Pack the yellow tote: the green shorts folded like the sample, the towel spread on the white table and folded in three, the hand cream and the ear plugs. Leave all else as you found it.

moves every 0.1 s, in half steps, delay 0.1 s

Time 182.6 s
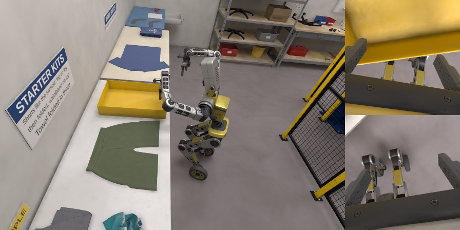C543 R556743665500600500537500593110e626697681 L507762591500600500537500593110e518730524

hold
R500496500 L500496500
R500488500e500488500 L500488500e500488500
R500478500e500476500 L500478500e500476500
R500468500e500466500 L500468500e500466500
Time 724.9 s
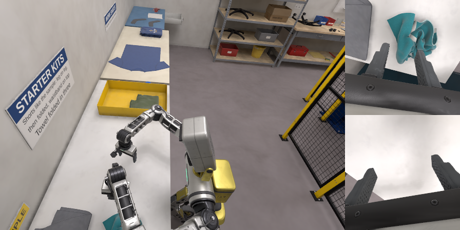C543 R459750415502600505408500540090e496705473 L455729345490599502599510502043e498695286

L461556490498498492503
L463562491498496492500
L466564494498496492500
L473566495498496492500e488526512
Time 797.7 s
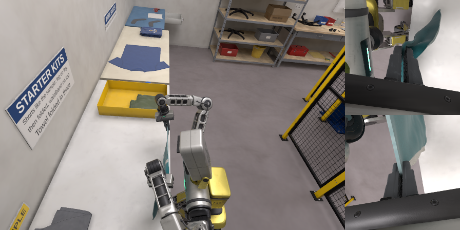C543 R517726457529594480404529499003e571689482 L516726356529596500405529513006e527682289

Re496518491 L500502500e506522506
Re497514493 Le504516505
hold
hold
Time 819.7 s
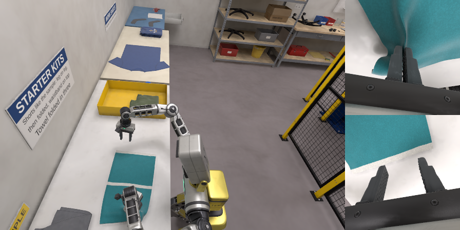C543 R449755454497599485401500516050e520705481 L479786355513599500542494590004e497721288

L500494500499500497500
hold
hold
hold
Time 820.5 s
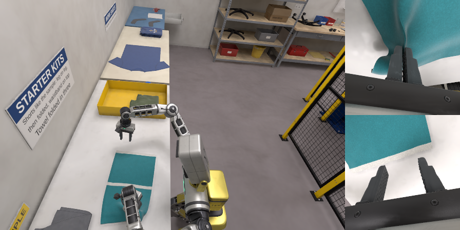C543 R449755454497599485401500516050e520705481 L479786354513599500541495591004e497720288

L505522496501494505500
L508524495501494505500
L507524497500496507500
L507524497499498509500
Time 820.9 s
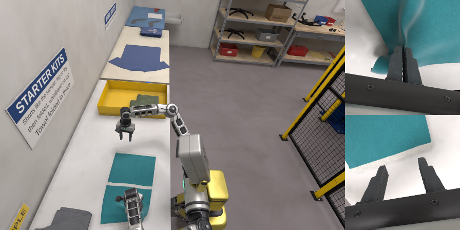C543 R449755454497599485401500516050e520705481 L480791354509600500538496592004e498721287

L507524497498498511500
L508522495499498509500
L507518497500498507500
L505514499500498507500
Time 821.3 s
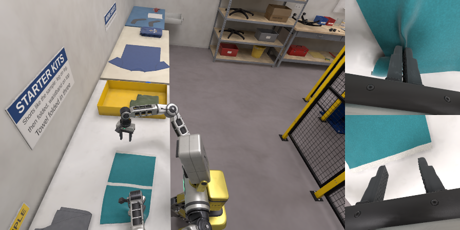C543 R449755454497599485401500516050e520705481 L482796353502600500537499593004e498722286

L503510499
hold
hold
hold
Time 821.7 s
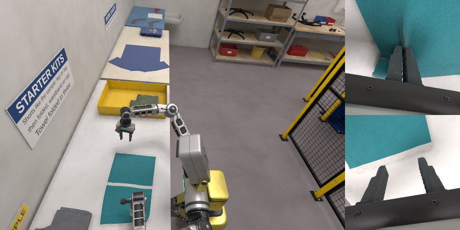C543 R449755454497599485401500516050e520705481 L482797353500600500536500593004e498722285

hold
L500504500500500500521
L500504500500500500540
L500504500500500500540
L500500500500500500513
L500498500
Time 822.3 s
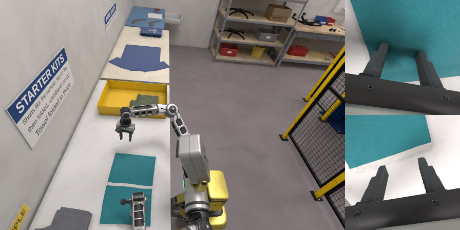C543 R449755454497599485401500516050e520705481 L482798353500600500536500593050e498722285

hold
hold
hold
L500480500500504500500
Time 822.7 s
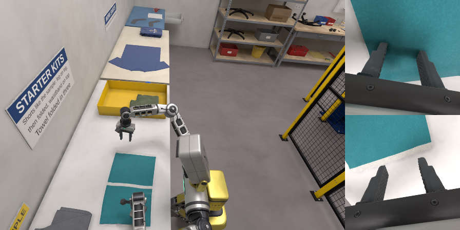C543 R449755454497599485401500516050e520705481 L482798353500600500536500593050e498722285

L500460500500508500500e510478499
L497450501500510500500e513474498
L497450501500512500500
L496452500498518499500
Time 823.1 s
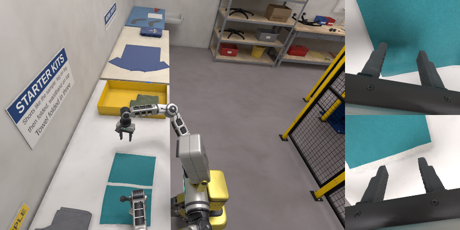C543 R449755454497599485401500516050e520705481 L482788353500600500543500590050e501718285

L495452501500526500500
L495452501500530500500
L493452500500532500500
L489452498500534500500
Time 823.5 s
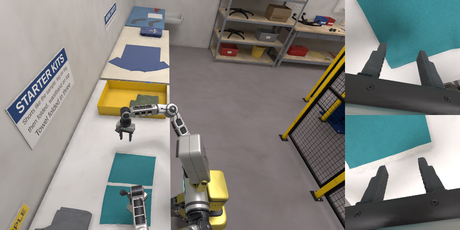C543 R449755454497599485401500516050e520705481 L481778353500600500561500579050e502715284

L487454499500534500500
L485458498498534499500
L485462498498534499500e503488507
L485466498500532500500
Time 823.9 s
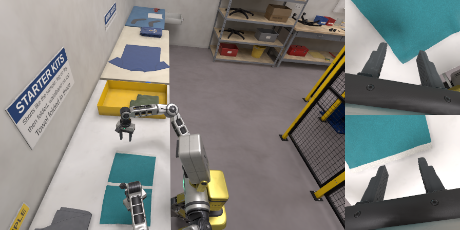C543 R449755454497599485401500516050e520705481 L478769352500600500579500561050e503714285

L484472500500530500500
L482478498500528500500
L482484498500526500500
L485488498500522500500
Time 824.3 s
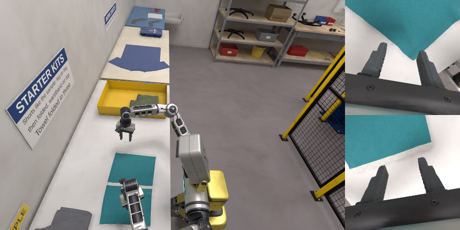C543 R449755454497599485401500516050e520705481 L474763352500600500590500543050e502714286

L488492497500518500500
L494496499500512500500
L497498501
hold
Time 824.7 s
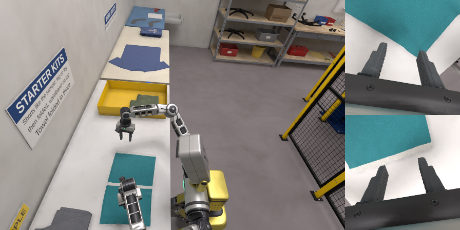C543 R449755454497599485401500516050e520705481 L472762352500600500594500535050e502714286

hold
hold
R501492498e498492499 L500492500e503488499
R500478500e498478499 L500478500e503474499
R500464500e498464499 L500464500e500462500
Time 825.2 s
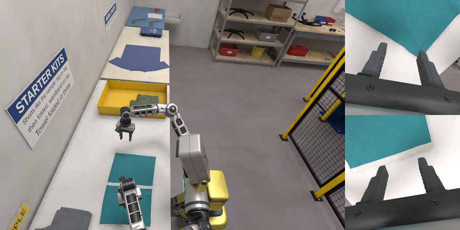C543 R449752454497599485401500516050e520703481 L472760352500600500594500535050e502712286

R500454500e498456499 L500454500e500456500
R500444500e499452497 L500444500e502452501
R500448500e499454497 L500448500e502454501
R500456500e498458499 L500458500e500458500
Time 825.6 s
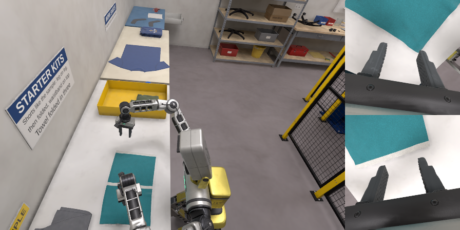C543 R449741454497599485401500516050e520693480 L472749352500600500594500535050e502702286

R500462500e498460499 L500462500e500460500
R500462500e498460499 L500462500e500462500
R500462500e498462499 L500462500e500462500
R500462500e497462501 L500462500e500462500
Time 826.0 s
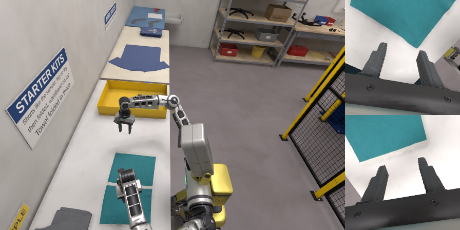C543 R449733454497599485401500516050e520685480 L472741352500600500594500535050e502693286

R500462500e499462502 L500462500e500460500
R500462500e499460502 L500462500e498460499
R500470500e499460502 L500468500e499462497
R500482500e499472502 L500482500e499474497
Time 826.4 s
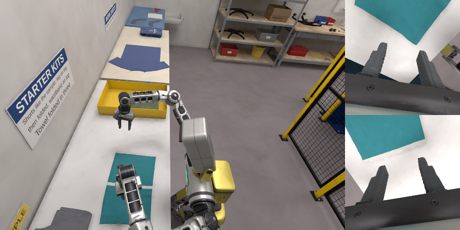C543 R449725454497599485401500516050e520676481 L472733352500600500594500535050e502685286

R500494500
hold
hold
hold
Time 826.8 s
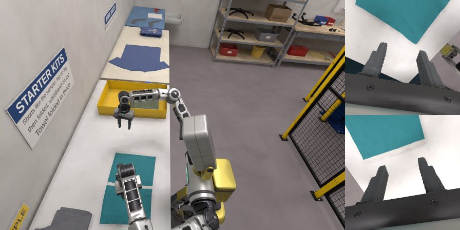C543 R449725454497599485401500516050e520675481 L472732352500600500594500535050e502684286

hold
L494504499500508500500
L488508497500516500503
L485512498500522500500
L484514500500522500495
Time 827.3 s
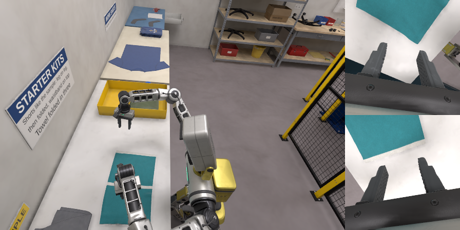C543 R449725454497599485401500516050e520675481 L471733351500600500596500528053e501685286

L482516498500524500500
L480516497499526502496
L480518497499528502500
L480518497500530500500
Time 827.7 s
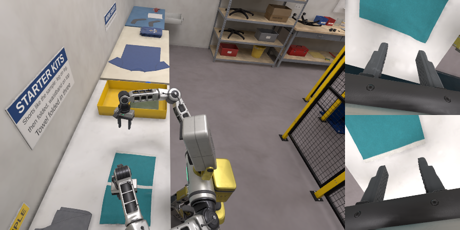C543 R449725454497599485401500516050e520675481 L467737351500600499600500509047e499689287

L479522496502530501500
L479522496502532501500
L478524498500532500503e492512505
L478526498500534500500
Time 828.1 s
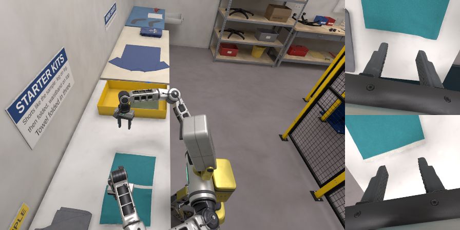C543 R449725454497599485401500516050e520675481 L462741350500600500599500486047e497692287

L478528498500534500496
L476528497500534500500
L478528498499536502500
L476530497499536502500
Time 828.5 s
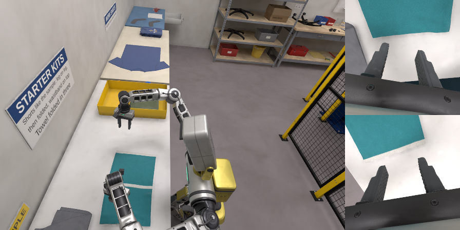C543 R449725454497599485401500516050e520675481 L457748350500600500592500461044e495697288

L476532497500536500500
L476532497500538500500
L479532496500538500500e494514506
L480532497502536501500
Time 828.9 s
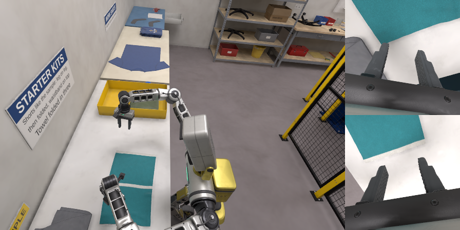C543 R449725454497599485401500516050e520675481 L452754349500600500578500437044e493701290

L479534499502536501500
L478534498500536500500
L479536499500534500500
L480536497499534502500
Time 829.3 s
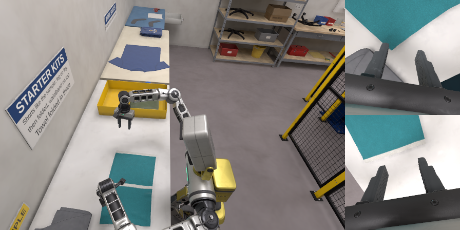C543 R449725454497599485401500516050e520675481 L448762348500600500558500419044e491706291

L482536496499534502500
L482536498500532500500
L482534498500530500500
L484534500500530500500
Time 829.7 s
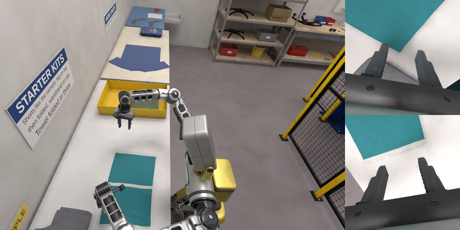C543 R449725454497599485401500516050e520675481 L444770348500600500537500407044e490710293

L485532498502528501500e496512507
L485532498502526501500
L487528499500524500500
L488528500500524500500
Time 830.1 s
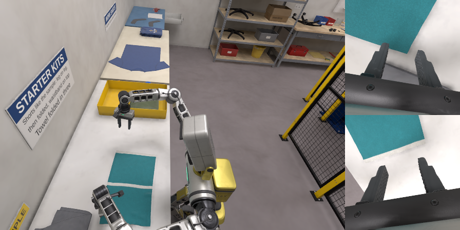C543 R449724454497599485401500516050e520675481 L441776347500600501517501401044e489713295

L488528500499522502500
L489524498499518502500
L496514500500512500500
hold
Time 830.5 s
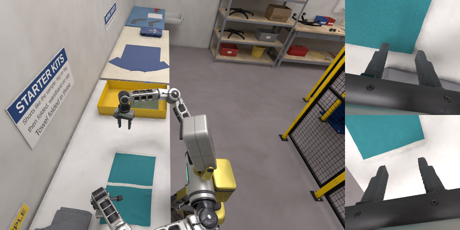C543 R449725454497599485401500516050e520675481 L438782347500600500502500400044e489716296

hold
hold
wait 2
R501500503500502500500
R502498508500506500500
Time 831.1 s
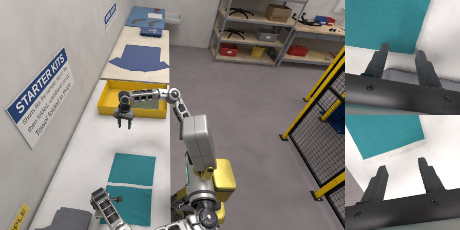C543 R449725454497599485401500517050e520675481 L439782347500600500501500400044e489716296

R502494515499510502500
R505490522495514504500
R509490531494518506500
R511488540492522505500
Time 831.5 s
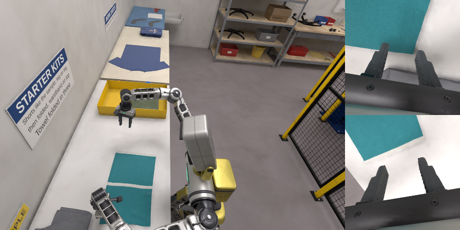C543 R450723459493598483404498526050e524676484 L439782347500600500501500400044e489716296

R512488545491526506500
R515488549489532507500e543510529
R519490549484534507500e549514530 L500500500
R521492550481536507500e552524534
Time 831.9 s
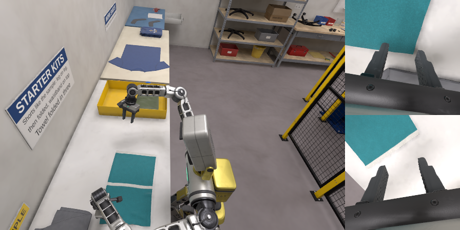C543 R453720469484596476412497547050e533678491 L439782347500600501501501400044e489716296

R521498550479538508500e554536538
R522504549475540506500e552542537
R522510541471540506500e551552536
R518514532466538505500e547560534
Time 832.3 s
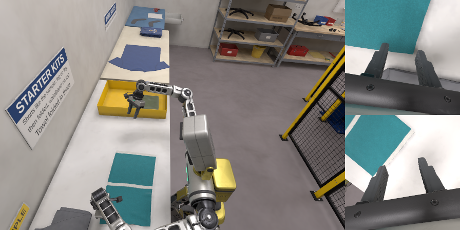C543 R457721479471589466430504571050e544688499 L439782347500600501501501400044e489716296

R514520520461536502500e540572531
R507524507458534500500e531576526
R501528491455532501500e524586522
R492526474452528499500
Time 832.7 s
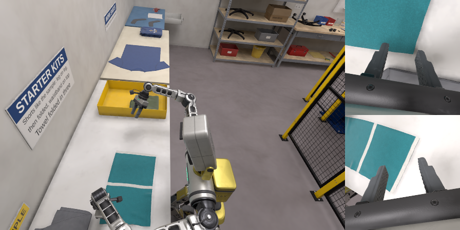C543 R459726481459575449450528582050e551704505 L439782347500600500501500400044e489716296

R487530452449522492500
R486544428444514480500e481596500
R487552403442506469500e463592491
R487548375443498463500
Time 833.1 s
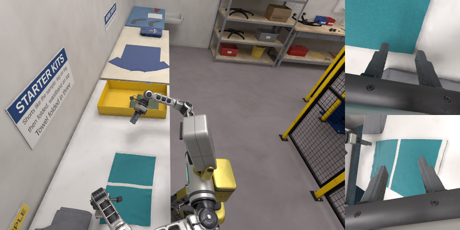C543 R457734466461556427466565568050e547725505 L439782347500600500501500400044e489716296

R490536356450490460500
R493526346461482457500
R496520345473478456500
R501516346489476456500
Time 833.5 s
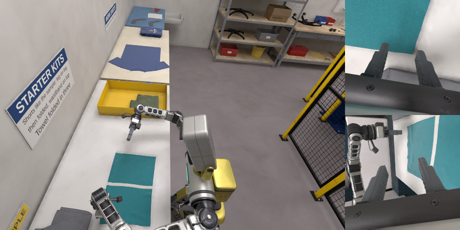C543 R455741434486540410485589542050e530743496 L439782347500600500501500400044e489716296

R511508345502474459500
R521500344510472464500
R530494347519472469500e402490426
R540492354527474475500
